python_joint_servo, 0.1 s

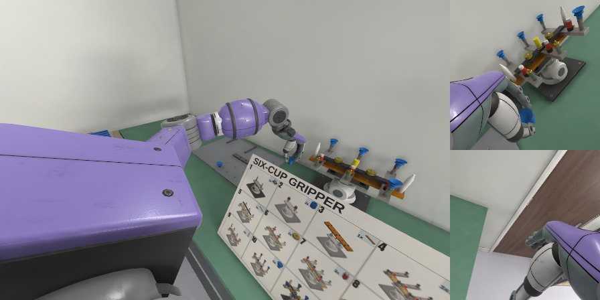R joints 45 110 21 99 103 -91 23, 380 -438 475, 0 0 -100, 98 -18 0, 96, tips 15 -12 123, 21 106 124, 4 106 125, -13 107 122. L joints 92 69 -60 88 75 -61 13, 580 397 177, 0 -3 -100, -100 8 -1, 18, tips 15 -29 124, 24 -62 125, 7 -63 125, -10 -43 56. Torso joints 432. Base. Head 63 32. Camera 127 80 517, 39 76 -52, 89 -45 0
right.servo_j([0.793, 1.918, 0.362, 1.723, 1.801, -1.597, 0.404])
right.gripper.move(0.096)
right.move_thumb(0.015, -0.012, 0.123)
right.move_index(0.021, 0.106, 0.124)
right.move_middle(0.004, 0.106, 0.125)
right.move_ring(-0.013, 0.107, 0.122)
left.servo_j([1.611, 1.208, -1.040, 1.532, 1.309, -1.066, 0.226])
left.gripper.move(0.018)
left.move_thumb(0.015, -0.029, 0.124)
left.move_index(0.024, -0.062, 0.125)
left.move_middle(0.007, -0.063, 0.125)
left.move_ring(-0.010, -0.043, 0.056)
torso.move(0.432)
base.move(0.000, 0.000, 0.000)
head.move(1.101, 0.550)

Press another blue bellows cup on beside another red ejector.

right.servo_j([0.793, 1.917, 0.362, 1.722, 1.802, -1.597, 0.403])
left.servo_j([1.698, 1.057, -1.046, 1.455, 1.248, -1.153, 0.275])
left.gripper.move(0.004)
left.move_thumb(0.016, -0.047, 0.118)
left.move_index(0.023, -0.053, 0.122)
left.move_middle(0.006, -0.055, 0.122)
left.move_ring(-0.010, -0.044, 0.056)
head.move(1.099, 0.550)
